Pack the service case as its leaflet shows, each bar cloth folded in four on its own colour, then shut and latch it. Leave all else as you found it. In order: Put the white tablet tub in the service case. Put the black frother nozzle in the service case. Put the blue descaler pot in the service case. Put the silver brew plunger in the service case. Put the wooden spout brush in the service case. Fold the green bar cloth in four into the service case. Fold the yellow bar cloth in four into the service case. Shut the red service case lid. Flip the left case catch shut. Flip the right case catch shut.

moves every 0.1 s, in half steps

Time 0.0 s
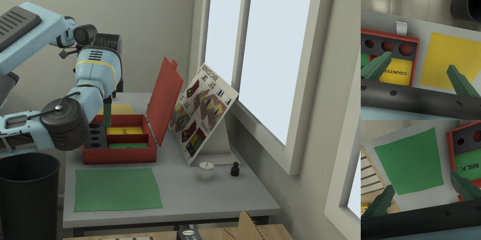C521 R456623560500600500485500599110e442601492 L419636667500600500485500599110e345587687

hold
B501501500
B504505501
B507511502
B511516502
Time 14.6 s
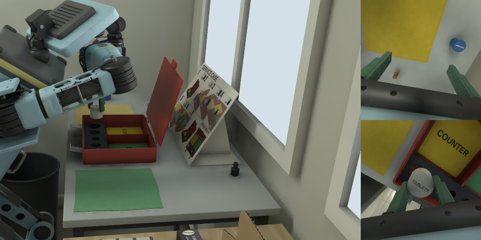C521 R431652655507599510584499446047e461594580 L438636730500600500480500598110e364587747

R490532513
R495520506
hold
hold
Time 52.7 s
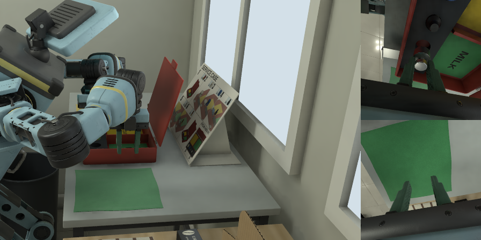C521 R473645552500600499598500520039e443608483 L438656612509596474594500533023e442620700

L500522500
L500518500
L502512501
L502506501
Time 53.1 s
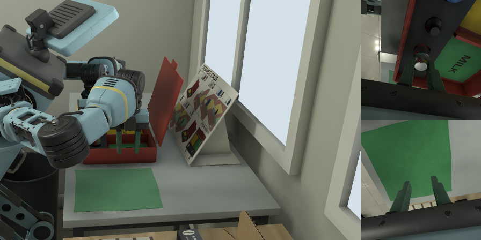C521 R473645551500600499598500520039e443608483 L439660612510596474594500533023e441623701

L500502500
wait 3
L500500500
L499502502
L499506502
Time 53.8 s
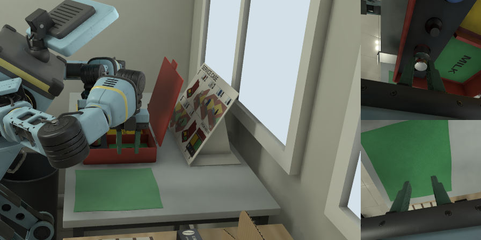C521 R473645551500600499598500520039e443608483 L438660612510596474594500533023e441624701

L502508501
L502510501
L500512500
L500512500
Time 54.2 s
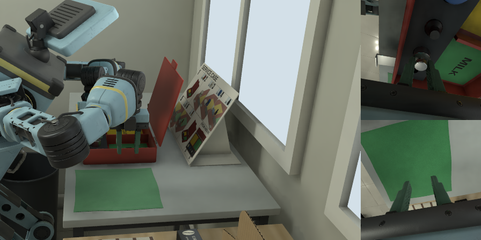C521 R473645551500600499598500520039e443608483 L439662612510596474594500533023e441625701

L500512500
L500512500
L500510500
L500510500
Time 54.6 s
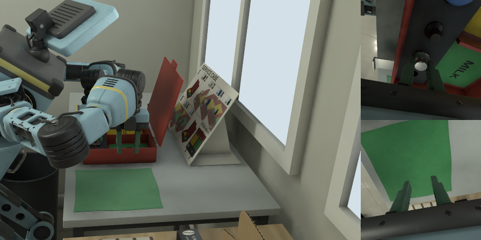C521 R473645551500600499598500520039e443608483 L439665612510596474594500533023e441627701

L500510500
L500510500
L500506500
hold
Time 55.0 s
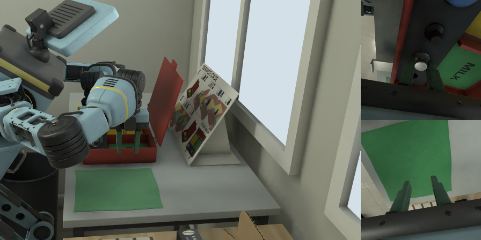C521 R473645551500600499598500520039e443608483 L439667612510596474594500533023e441628701

hold
L500500500
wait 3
L500500500500500500515
L500500500500500500508
hold
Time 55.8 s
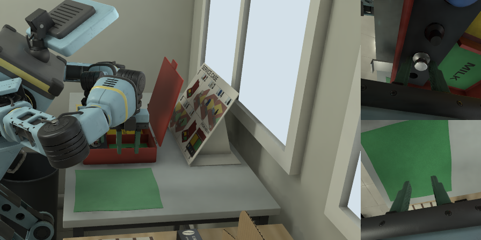C521 R473645551500600499598500520039e443608483 L439667612510596474594500533031e441628701

hold
hold
hold
L499486502
L499470504
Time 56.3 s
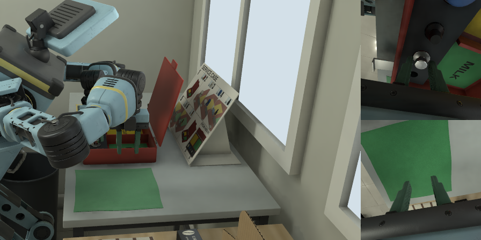C521 R473645551500600499598500520039e443608483 L438664612510596474594500533031e441627701

L497454513
L497442526500500500504
L503442548500498500500
L506450569500494500500
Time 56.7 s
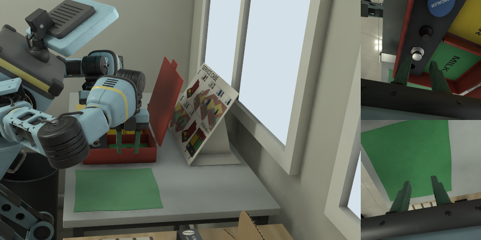C521 R473645551500600499598500520039e443608483 L439653620510596474594499534035e439621707

L505468581502486501500
L506482586503476502500
L504486588505470504500
L503484592505470504500
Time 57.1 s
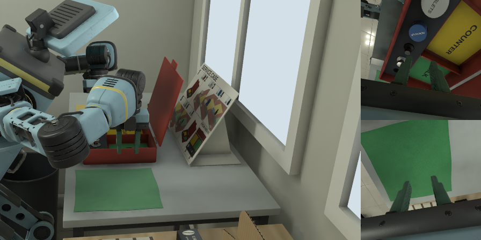C521 R473645551500600499598500520039e443608483 L440648639513597478586500551035e429619722

L504486595503470502500e432488569
L505490596503470502500e428490565
L510494597505470504500e427496560
L514496595505470504505
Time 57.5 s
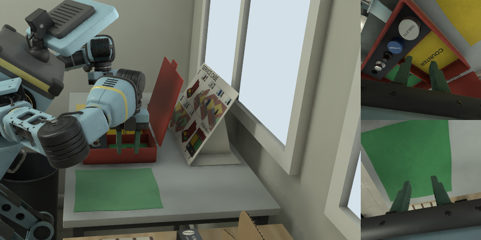C521 R473645551500600499598500520039e443608483 L441646658515597483575500567035e413617737

L519498592503470502500
L521500589503470502500
L526502587503468502500
L530504588503468502500
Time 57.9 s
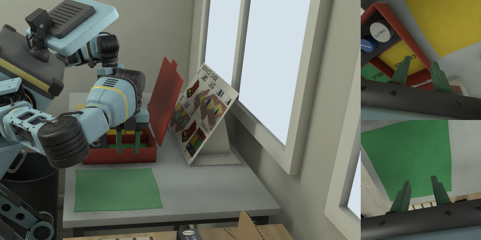C521 R473645551500600499598500520039e443608483 L446646677516598488557501582040e399618745

L536504587503468502500
L540506585503468502500
L545508585503468502500
L549510580502468501500e486496504
